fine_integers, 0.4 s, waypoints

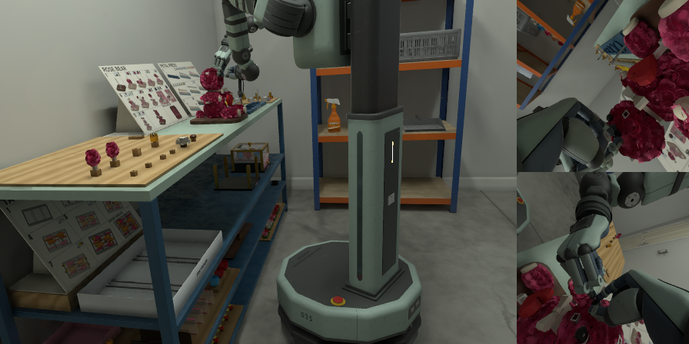R 591 11 981, 32 16 -93, -44 90 0, 3, tips 13 30 105, 13 54 106, 6 37 57, -8 35 51. L 572 8 976, 96 29 0, -29 96 -4, 0, tips 18 -37 68, 15 -40 104, 5 -37 62, -8 -33 55. Base. Camera -654 1120 1026, 66 -69 -28, -73 -68 -7
59088,1127,98125,-6242,27143,1174,270,1297,2983,10467,1301,5354,10572,582,3672,5698,-848,3496,5083,57202,811,97637,-2581,15514,2030,0,1794,-3662,6759,1452,-3963,10443,473,-3668,6228,-843,-3332,5529,0,0,0

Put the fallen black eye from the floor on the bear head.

59061,1118,98103,-6242,27143,1175,0,1271,3442,10313,1361,4817,10409,571,3665,5639,-847,3494,5092,57398,873,97645,-2580,15519,2027,0,1790,-3671,6763,1437,-3967,10457,471,-3668,6218,-845,-3332,5519,1,-4,1
